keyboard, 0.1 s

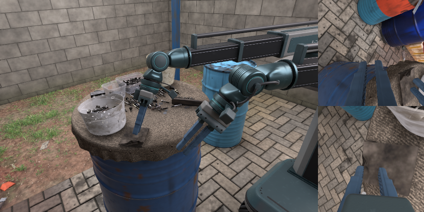R -94 394 532, -34 87 -37, 7 41 91, 24. L 51 368 406, -64 76 -13, -77 -61 19, 13. Camera 439, -2 50 87, 100 5 0

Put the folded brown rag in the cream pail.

R> d2 w9 i4 e1 j3 z2
